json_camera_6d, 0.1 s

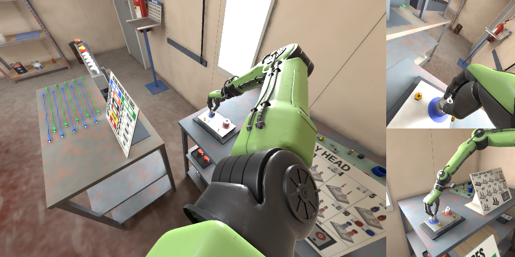R 115 -116 865, -2 65 76, -62 -60 50, 6, tips 15 35 124, 24 57 125, 6 55 125, -10 43 56. Base. Head -52 50. Camera 1515, 0 -64 -77
{"arm": {"position": [0.115, -0.116, 0.865], "rotation": [-0.784, 0.460, -0.417, -0.621, -0.601, 0.504], "gripper": 0.006, "thumb": [0.015, 0.035, 0.124], "index": [0.024, 0.057, 0.125], "middle": [0.006, 0.055, 0.125], "ring": [-0.010, 0.043, 0.056]}, "base": [0.000, 0.000, 0.000], "head": [-0.909, 0.873]}

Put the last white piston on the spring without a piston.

{"arm": {"position": [0.115, -0.116, 0.864], "rotation": [-0.785, 0.460, -0.415, -0.620, -0.601, 0.505], "gripper": 0.009, "thumb": [0.015, 0.033, 0.124], "index": [0.024, 0.059, 0.125], "middle": [0.006, 0.057, 0.125], "ring": [-0.010, 0.043, 0.056]}, "base": [0.000, 0.000, 0.000], "head": [-0.909, 0.873]}
